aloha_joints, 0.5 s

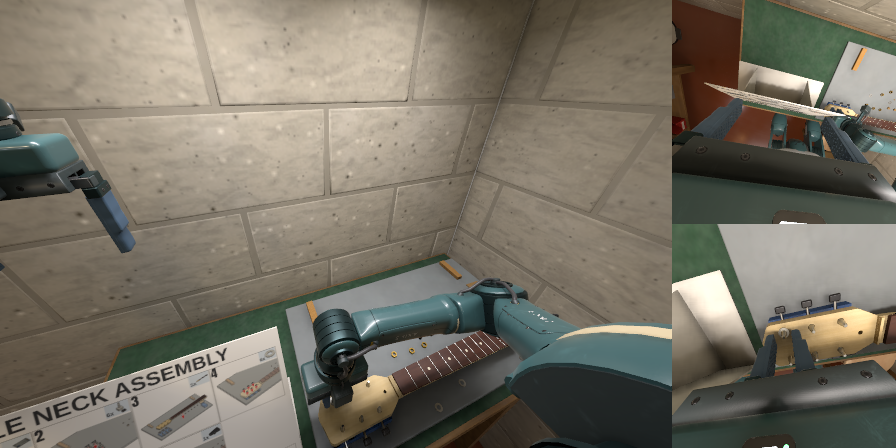R joints 49 38 -79 126 -125 95 -96, 297 -103 78, 0 2 -100, -1 -100 -2, 22. L joints 122 42 -91 99 117 -106 60, 414 184 448, 0 0 -100, 0 -100 0, 110. Torso joints 444. Base. Head -22 32. Camera 112 -33 610, 79 -32 -53, -37 -93 0
[2.135, 0.738, -1.596, 1.722, 2.048, -1.849, 1.047, 1.00, 0.848, 0.657, -1.384, 2.199, -2.188, 1.653, -1.674, 0.20, 0.444, 0.000, 0.000, 0.000, -0.383, 0.560]

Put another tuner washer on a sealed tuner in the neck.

[2.134, 0.738, -1.596, 1.722, 2.048, -1.849, 1.047, 1.00, 0.938, 0.869, -1.263, 2.209, -2.002, 1.639, -1.870, 0.22, 0.444, 0.000, 0.000, 0.000, -0.383, 0.560]
